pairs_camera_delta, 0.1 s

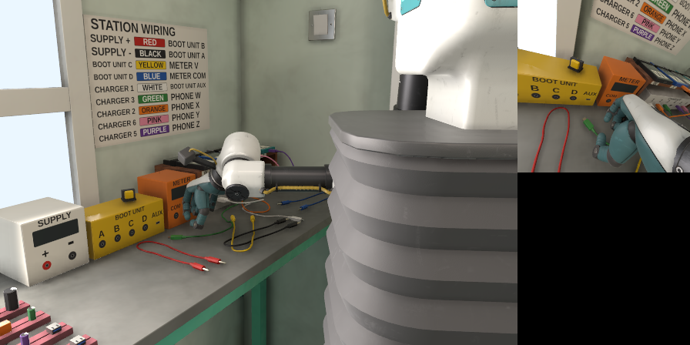R -152 115 952, -29 94 18, -46 -30 84, 12, tips 17 27 106, 18 65 107, 6 43 74, -10 40 66, -21 39 60. Base. Camera 361, 0 -97 -23

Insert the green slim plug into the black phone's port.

position x=-8 y=+2 z=-5 rotation rx=-0.1 ry=-1.0 rz=-0.2 grip=-1 thumb thumb_x=+0 thumb_y=+1 thumb_z=+0 index index_x=+0 index_y=-2 index_z=+0 middle middle_x=-1 middle_y=+0 middle_z=+0 ring ring_x=-1 ring_y=+0 ring_z=+0 little little_x=+1 little_y=+0 little_z=+0 | base forward=+0 left=+0 turn_left=+0.0
